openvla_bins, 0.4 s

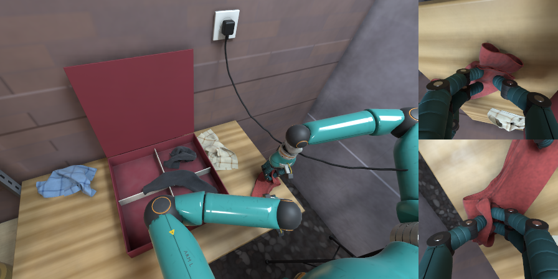R 247 141 801, -11 65 75, -99 0 -14, 4, tips 0 -10 143, 12 11 145, -12 11 145. L 180 229 730, -4 19 98, -96 26 -9, 12, tips 0 15 145, 12 -14 147, -12 -14 146. Base. Camera 1447, 8 -65 -75

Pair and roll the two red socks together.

134 122 122 128 140 118 0 128 130 128 128 127 127 128 127 128 128 128 128 128 128 128 29 128 128 128 128 128 128 128 128 128 128 128 128
